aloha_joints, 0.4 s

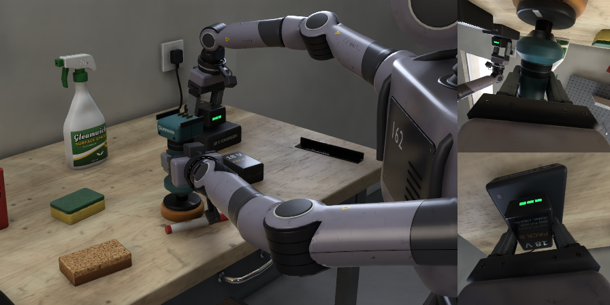R joints -65 118 35 38 -60 67 -166, 456 -712 81, 16 -16 -97, 71 70 0, 68. L joints 75 -17 -93 53 -142 3 -141, 496 -313 119, 34 -92 -18, 94 35 1, 52. Torso joints 354. Camera 430 874 616, -2 -93 -38, -100 2 0
[1.301, -0.303, -1.628, 0.927, -2.486, 0.057, -2.452, 0.55, -1.130, 2.056, 0.603, 0.665, -1.047, 1.174, -2.905, 0.72, 0.354]

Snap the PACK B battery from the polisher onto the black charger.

[1.302, -0.308, -1.635, 0.918, -2.482, 0.051, -2.450, 0.44, -1.151, 2.055, 0.607, 0.663, -1.037, 1.160, -2.908, 0.62, 0.354]
